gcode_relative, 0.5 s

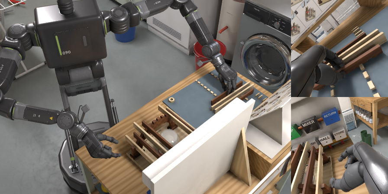R 555 77 1009, 4 82 -57, 100 -5 0, 30, tips 15 16 124, 15 78 126, 7 44 74, -10 40 66, -21 39 60. L 290 693 896, 24 10 -97, -89 -37 -26, 4, tips 15 -40 125, 24 -59 126, 6 -60 125, -10 -40 66, -22 -39 59. Base. Camera 1331 5 2107, -67 17 -72, 27 96 -2

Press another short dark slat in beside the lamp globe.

T1 G91 G1 X0.0 Y-0.6 Z0.1 A0.0 B0.0 C0.0 S30.4
T2 G91 G1 X21.6 Y-31.8 Z66.5 A0.2 B1.0 C-7.8 S0.0
T2 M100 (thumb) 1.3 -9.4 -3.8
T2 M100 (index) -0.3 3.5 -1.6
T2 M100 (middle) 0.1 3.2 -1.7
T2 M100 (ring) 0.1 -0.1 -3.6
T2 M100 (little) 0.0 -0.6 -3.8
